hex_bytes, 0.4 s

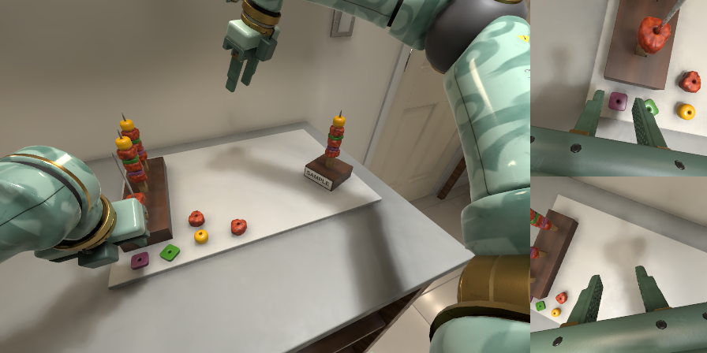R -58 152 528, -36 90 23, 54 0 84, 44. L -236 329 229, -16 90 40, 93 0 37, 38. Base. Head -37 39. Camera 402, 0 62 78, 100 0 0

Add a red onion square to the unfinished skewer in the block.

8008008008008008009997838318F8800800800A85800800800800800
